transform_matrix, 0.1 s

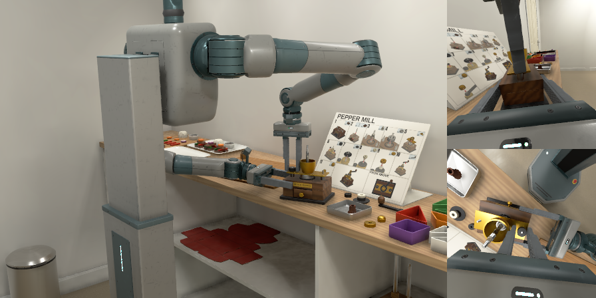R 487 -71 110, 0 0 -100, -50 87 0, 30. L 492 -79 58, 40 -91 -9, -92 -40 0, 100. Base. Camera -842 -1400 607, 59 78 -22, 79 -61 -3
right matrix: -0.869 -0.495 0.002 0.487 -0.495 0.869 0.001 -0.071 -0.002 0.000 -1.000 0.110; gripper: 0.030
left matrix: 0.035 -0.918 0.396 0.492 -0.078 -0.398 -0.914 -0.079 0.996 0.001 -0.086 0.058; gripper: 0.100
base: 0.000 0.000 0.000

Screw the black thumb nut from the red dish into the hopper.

right matrix: -0.403 -0.915 -0.001 0.487 -0.915 0.403 0.002 -0.072 -0.001 0.001 -1.000 0.110
left matrix: 0.037 -0.914 0.405 0.493 -0.080 -0.406 -0.910 -0.078 0.996 0.001 -0.088 0.058; gripper: 0.090
